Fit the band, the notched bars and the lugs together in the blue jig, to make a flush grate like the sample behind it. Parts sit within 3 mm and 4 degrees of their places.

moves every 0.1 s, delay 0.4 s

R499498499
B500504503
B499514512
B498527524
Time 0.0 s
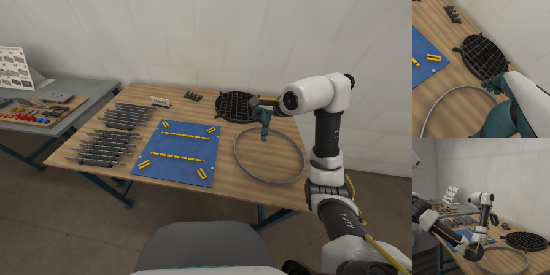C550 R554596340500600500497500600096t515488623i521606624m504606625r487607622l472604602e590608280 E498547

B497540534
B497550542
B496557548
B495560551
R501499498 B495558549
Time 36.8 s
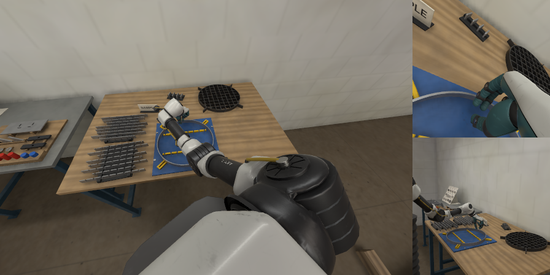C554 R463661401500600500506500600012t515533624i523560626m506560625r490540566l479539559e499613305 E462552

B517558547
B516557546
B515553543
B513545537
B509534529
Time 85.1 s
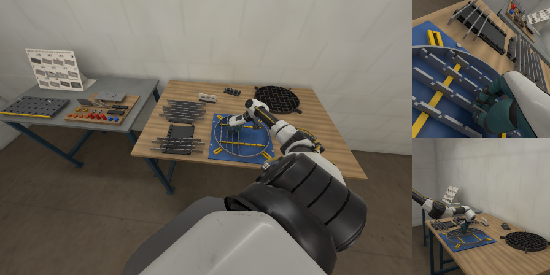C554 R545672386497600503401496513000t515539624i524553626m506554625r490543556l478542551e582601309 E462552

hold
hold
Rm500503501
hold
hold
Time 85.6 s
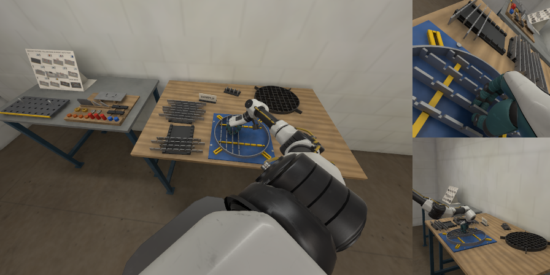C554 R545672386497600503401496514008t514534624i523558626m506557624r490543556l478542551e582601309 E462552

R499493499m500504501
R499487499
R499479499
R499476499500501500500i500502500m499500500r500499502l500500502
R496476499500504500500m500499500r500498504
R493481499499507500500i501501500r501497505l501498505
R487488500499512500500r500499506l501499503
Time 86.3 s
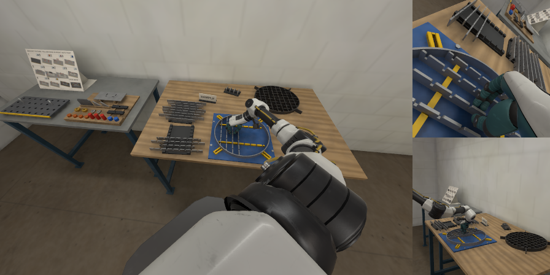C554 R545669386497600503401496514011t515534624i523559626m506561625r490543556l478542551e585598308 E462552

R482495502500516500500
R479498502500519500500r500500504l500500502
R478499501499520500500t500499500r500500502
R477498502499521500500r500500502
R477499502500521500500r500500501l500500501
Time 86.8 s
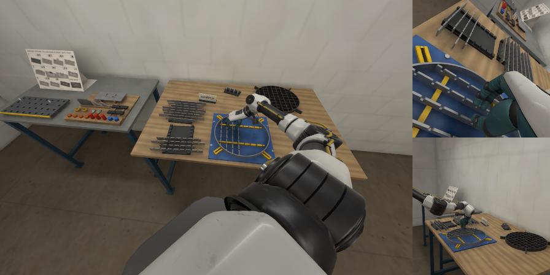C554 R541661387497600503404496529011t515534624i524560626m506560625r490541563l479540556e590593307 E462552

R477498502500521500500l500500501
R478498502500520500500
R478498502500520500500
R478499502500521500500l501499501
R478498502500521500500
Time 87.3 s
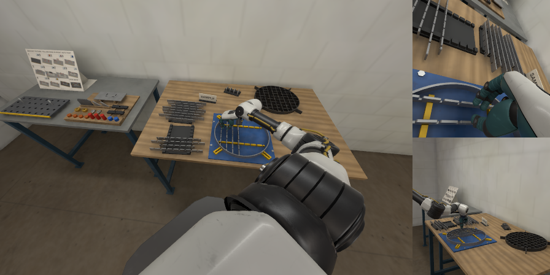C554 R531661388498600502418497557012t515533624i524560626m506560625r490540566l478540558e587602303 E462552

R478498503499520500500
R478498503499520499500
R478499502500520499500
R477499502500521499500
R478499502500520499500
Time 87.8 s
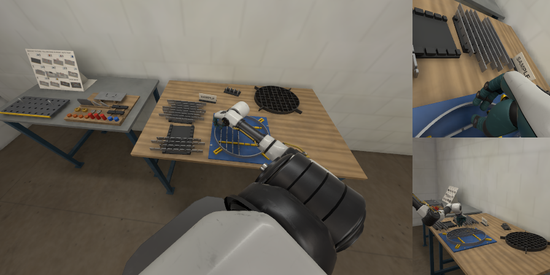C554 R521661389498600502443497582012t515533624i524560626m506560625r490540566l479539559e573617298 E462552

R478499502499520500500
R478499502499520500500
R478498502500520499500
R478498502500520499500
R480499502500519499500
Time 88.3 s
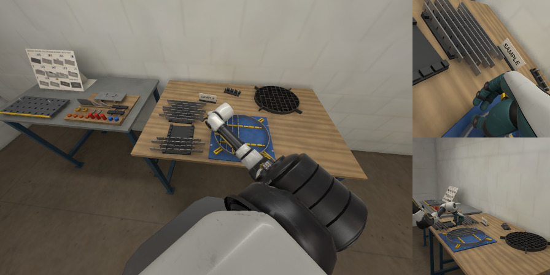C554 R510661391499600501475499597012t515533624i524560626m506560625r490540566l479539559e552627296 E462552

R482499502500517500500
R487498501500513500500
R491498500500508500500
R496498499
R498498498500501500500
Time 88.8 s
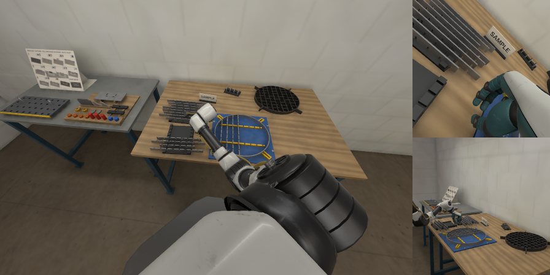C554 R500661392500600500509500600012t515533624i524560626m506560625r490540566l479539559e531628296 E462552

hold
R500498499
hold
B499504504
B497515515
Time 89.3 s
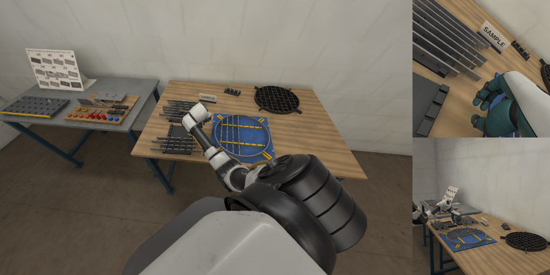C554 R497661393499600500519500598012t515533624i524560626m506560625r490540566l479539559e527628297 E462552

B494528528
B492537537
B491539539
B493532532
B496519519
hold
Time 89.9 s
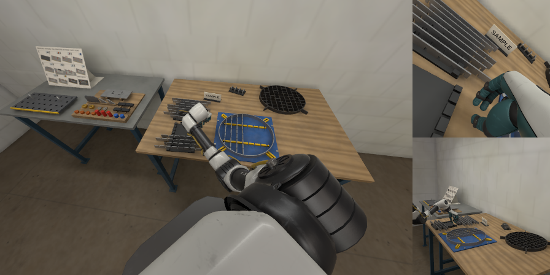C554 R496661391499600500519500598012t515533624i524560626m506560625r490540566l479539559e522628293 E462552

hold
hold
hold
hold
hold
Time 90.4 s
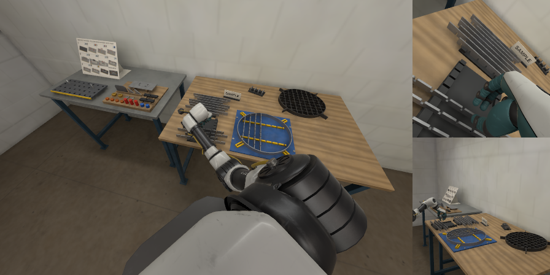C553 R499661394500600501519500598012t515533624i524560626m506560625r490540566l479539559e530628299 E462552

hold
hold
hold
hold
hold
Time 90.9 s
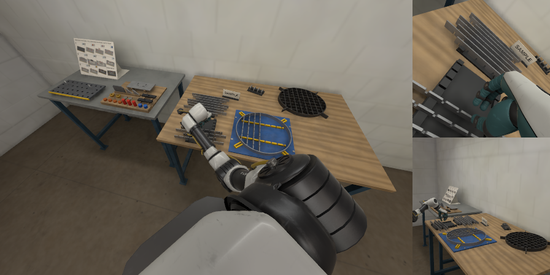C554 R497661393500600500519500598012t515533624i524560626m506560625r490540566l479539559e527628297 E462552

R497501498
R497505498
R497510498
R498514498
R498516498
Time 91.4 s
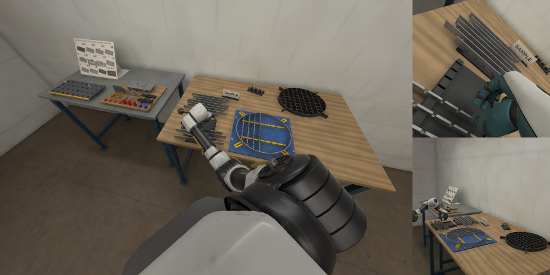C554 R497661393499600500519500598012t515533624i524560626m506560625r490540566l479539559e527628297 E462552

R499516498
R499513499
R500509499
hold
R500500498
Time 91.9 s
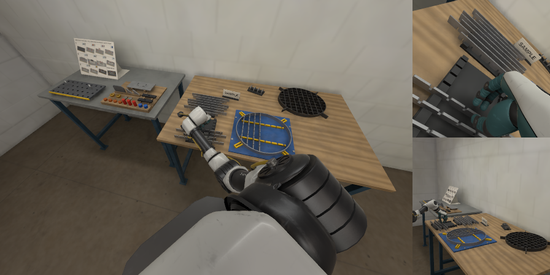C554 R496668393499600500519500598012t515533624i524560626m506560625r490540566l479539559e526628295 E462552

hold
Rt500505500i500494500m500495500
hold
Rt500505500i500494500m500495500
Rt500504500i500494500m500495500
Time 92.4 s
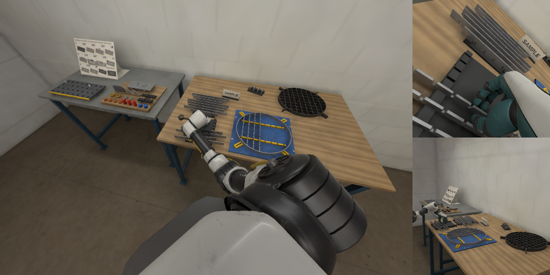C554 R496671393499600500519500598011t515534624i524560626m506560625r490540566l479539559e526628295 E462552

Rt500501500i499498499m500495500
Rt501505498i498496498m500498499
Rt502511496i498494497m499497497r500500497l500500498
Rt502515494i498493497m499495496
Rr500500497l501500497
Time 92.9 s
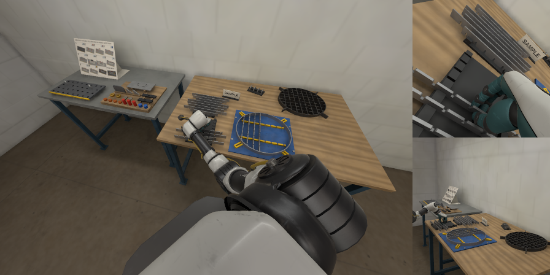C554 R496671393499600500519500598001t515538625i525554627m506554626r490540566l479539559e526629295 E462552

Ri498492497m500494497r500500497
R500498499500500499500t501513496r500500497l501501498
Ri499492497r500500497l500500498
hold
Rr500501497l500500498
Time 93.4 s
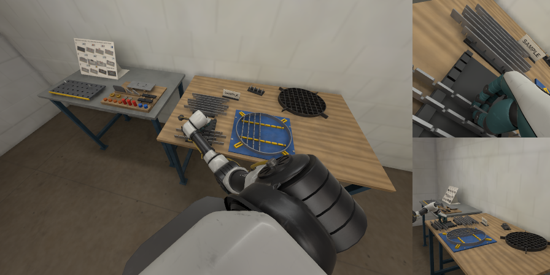C554 R496672392500600500519500598000t515540624i523554626m506554625r490540562l479539556e526629295 E462552

hold
hold
Rt501513495r500501498l500501498
hold
hold
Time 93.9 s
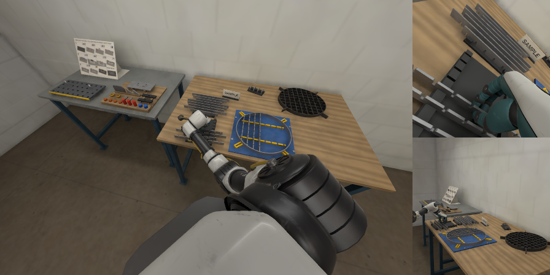C554 R496672393500600500519500598000t515539624i524553626m506554625r490541558l479540553e526628295 E462552

R500493499r499501499l500501499
R500487498
R500478499
R501473498500501500500
R507470498500503500500
R516474497500506500500
R529482497501512500500
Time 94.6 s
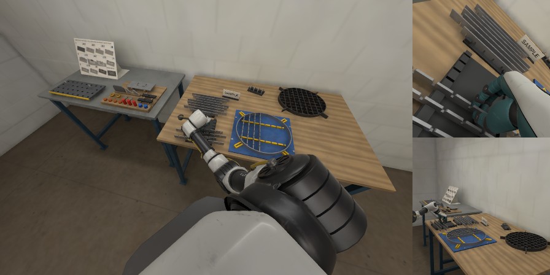C554 R496669392500600500519500598000t515539624i524554626m506554625r490542556l478541551e526628295 E462552

R540491496501516499500
R547496495500519499500
R550497495500520499500
R551498494500520499500
R550497494501520499500
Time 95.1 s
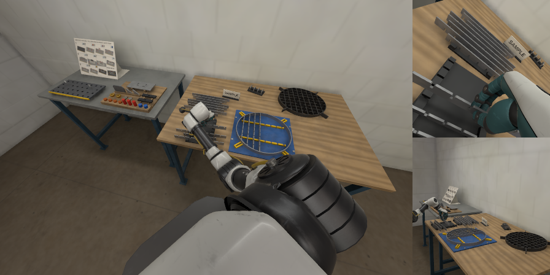C554 R504659392500600501530499595000t515539624i524553625m506554625r490542556l478541551e533628297 E462552

R550497495500520499500
R550497495500520499500
R550498495500520499500
R550498495501521499500
R550497495501521499500
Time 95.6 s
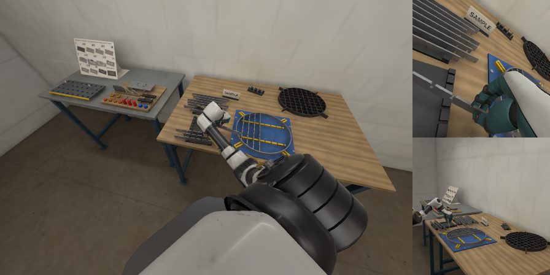C554 R532658389502600501563498577000t515539624i524553625m506554625r490542556l478541551e549627298 E462552

R550497495500520499500
R550497494500520499500
R551497495500520499500
R551498495500520499500
R550498495500520499500
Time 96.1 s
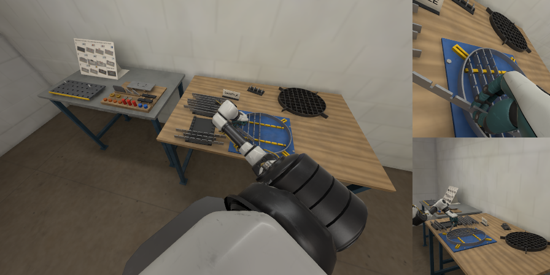C554 R554658388503600501585497553000t515539624i524553625m506554625r490542556l478541551e566620300 E462552

R550497495500521499500
R550497495500521499500
R551497495500520499500
R550497495501520499500
R549497495501520499500
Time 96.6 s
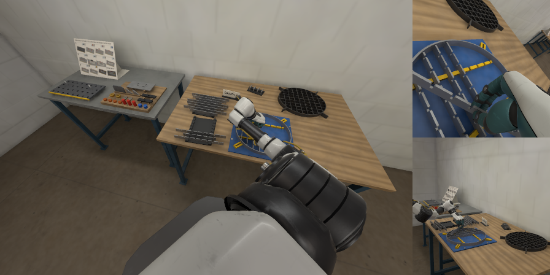C554 R580659385504600500598496521000t515539624i524553625m506554625r490542556l478541551e580609303 E462552

R547497494500519499500
R538497495500515499500
R527497496500511499500
R515502497500507499500
R506506498
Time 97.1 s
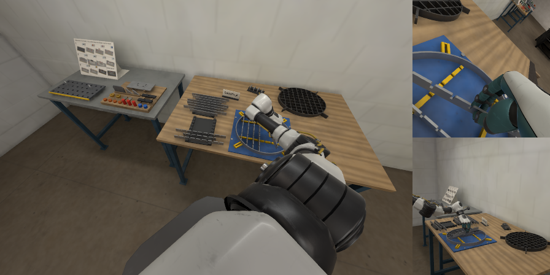C554 R605659384505600499599495486000t515539624i524553625m506554625r490542556l478541551e585600306 E462552

R500509498
R499508498
R498505498
hold
hold
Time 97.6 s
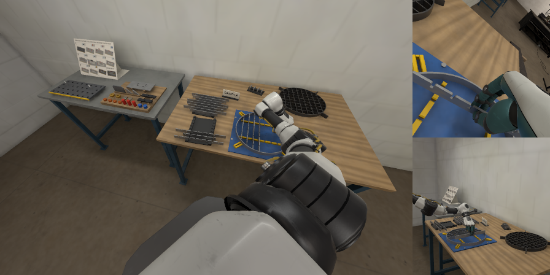C554 R615661383505600498596495472000t515539624i524553625m506554625r490542556l478541551e581601309 E462552

hold
hold
Rt502513495i498494498m499492496r500501500
hold
R499496498
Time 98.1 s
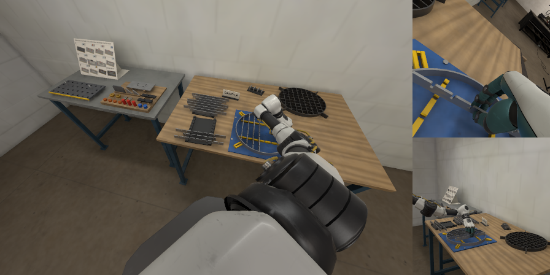C554 R615663383506600498596494472000t515539624i524553625m506554625r490542556l478541551e580602309 E462552

hold
hold
R499497498
hold
hold
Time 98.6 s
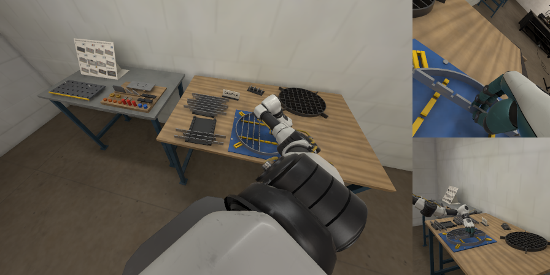C554 R615663383506600498596494472000t515540624i524554626m506554625r490543556l478541551e580602309 E462552

hold
R499498499501499499500
R499500500502498499500
R499501499502498499500
R500501499
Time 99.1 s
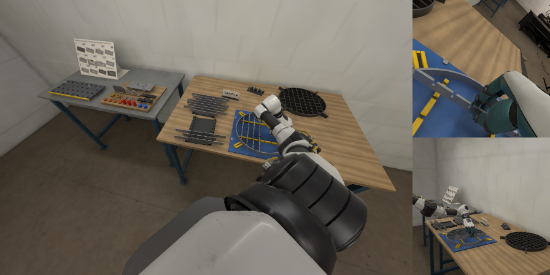C554 R615663382506600498596494472000t515540624i524554626m506554625r490543556l478541551e580602309 E462552

R500501499
R499502499
R498503498
R499504498
R499505498
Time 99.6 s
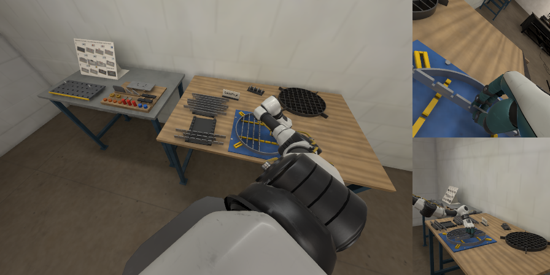C554 R615665383507600501596494474000t515540624i524554626m506554625r490543556l478541551e580603308 E462552

R499506498t501513495i499493497m500493496
R499506499
R499505498
R499504498
R499502498
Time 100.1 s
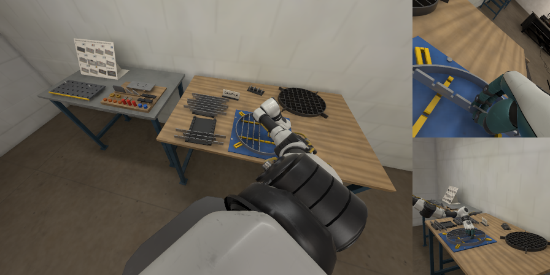C554 R615668383507600501596494474000t515539624i524554626m506554625r490543556l478541551e577605309 E462552

R499501498
hold
hold
R499498499t500510497i499495499m499495498
Rt500503499i499498499m500498499
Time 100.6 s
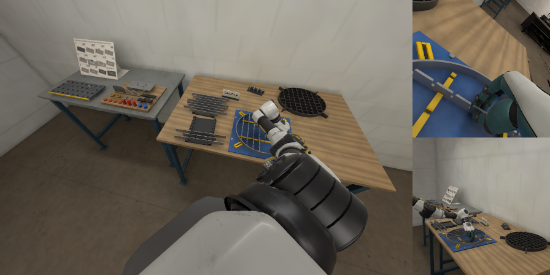C554 R615671383507600501596494474000t515539624i524553625m507554625r490543556l478541551e575606310 E462552

Rt500499500i500501500m500501500
Rt500497500i500504500m500503500
Rt500496500i500505500m500505500
R499498498
Ri500503500r500499502l500499501
